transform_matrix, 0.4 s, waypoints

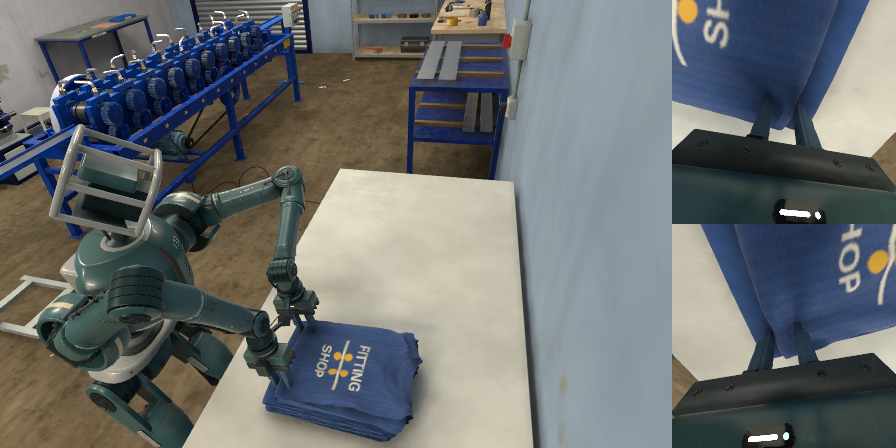R 425 -83 880, 20 0 -98, 98 -2 20, 27. L 430 96 881, 21 0 -98, -98 1 -21, 28. Base. Camera 787 -660 1817, -25 77 -58, 96 26 -7
right matrix: 0.018 0.979 0.201 0.425 1.000 -0.017 -0.005 -0.083 -0.001 0.201 -0.980 0.880; gripper: 0.027
left matrix: -0.015 -0.978 0.207 0.430 -1.000 0.014 -0.005 0.096 0.002 -0.207 -0.978 0.881; gripper: 0.028
base: 0.000 0.000 0.000

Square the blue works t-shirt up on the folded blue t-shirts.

right matrix: 0.018 0.980 0.199 0.429 1.000 -0.017 -0.005 -0.083 -0.002 0.199 -0.980 0.880; gripper: 0.016
left matrix: -0.015 -0.979 0.202 0.435 -1.000 0.015 -0.003 0.096 0.000 -0.202 -0.979 0.881; gripper: 0.016
